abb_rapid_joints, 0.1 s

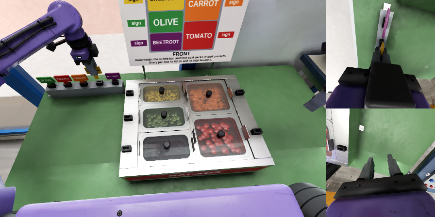R joints 122 102 84 118 30 156 -79, 338 -471 993, 0 0 -100, 50 -87 0, 40. L joints 100 41 83 76 -46 -112 -19, 597 245 916, 0 0 -100, -100 0 0, 9. Torso joints 657. Base. Head -4 58. Camera 119 -5 1359, 53 -4 -85, -7 -100 0
T_ROB_R: MoveAbsJ [122.4,102.3,84.1,118.4,29.9,155.9,-78.9], vmax, fine, tool0;
T_ROB_R: g_MoveTo 39.6;
T_ROB_L: MoveAbsJ [100.2,40.6,83.0,76.0,-46.0,-111.8,-18.8], vmax, fine, tool0;
T_ROB_L: g_MoveTo 8.5;
Set_torso [657.2];
Set_base [0.0,0.0,0.0];
Set_head [-4.1,58.0];

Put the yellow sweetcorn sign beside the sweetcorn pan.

T_ROB_R: MoveAbsJ [122.4,102.4,84.0,118.4,29.9,155.8,-78.8], vmax, fine, tool0;
T_ROB_L: MoveAbsJ [104.6,41.6,82.2,79.1,-41.3,-115.3,-14.7], vmax, fine, tool0;
T_ROB_L: g_MoveTo 0.2;
Set_head [-4.1,57.9];
